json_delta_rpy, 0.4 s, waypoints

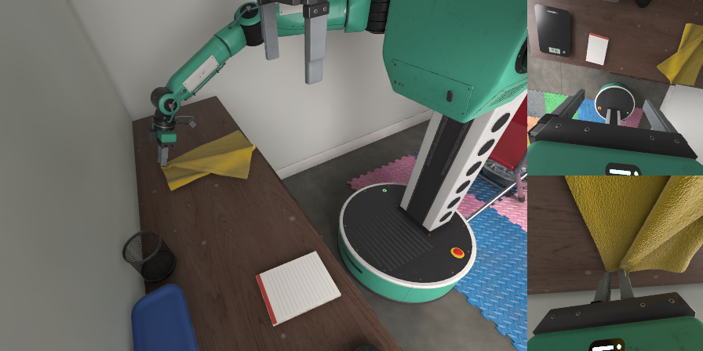R 893 -354 831, 42 9 -90, -19 98 1, 15. L 613 96 1214, 1 1 -100, 1 -100 -1, 110. Camera 782 423 1342, -22 -70 -68, -91 40 -12

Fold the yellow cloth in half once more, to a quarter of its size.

{"right": {"position": {"x": 0.9, "y": -17.5, "z": 30.2}, "rotation": {"roll": 0.0, "pitch": 0.0, "yaw": 0.2}}, "left": {"position": {"x": 0.5, "y": 0.2, "z": -0.2}, "rotation": {"roll": 0.1, "pitch": 0.0, "yaw": -0.1}}}
